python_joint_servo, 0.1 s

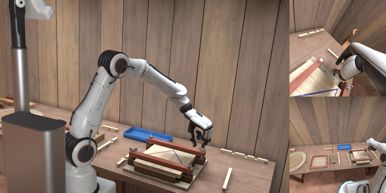R joints 25 20 100 -57 53 68, 592 -351 161, 1 0 -100, 19 -98 0, 8, tips 21 45 176, 22 88 178, 9 62 105, -14 57 94, -30 56 85. Torso joints 530. Base. Camera -825 -661 790, 88 39 -27, 42 -91 6
arm.servo_j([0.432, 0.343, 1.744, -1.002, 0.922, 1.188])
arm.gripper.move(0.008)
arm.move_thumb(0.021, 0.045, 0.176)
arm.move_index(0.022, 0.088, 0.178)
arm.move_middle(0.009, 0.062, 0.105)
arm.move_ring(-0.014, 0.057, 0.094)
arm.move_little(-0.030, 0.056, 0.085)
torso.move(0.530)
base.move(0.000, 0.000, 0.000)

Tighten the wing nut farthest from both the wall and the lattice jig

arm.servo_j([0.457, 0.259, 1.881, -1.038, 0.915, 1.265])
arm.move_thumb(0.021, 0.045, 0.177)
arm.move_index(0.021, 0.088, 0.178)
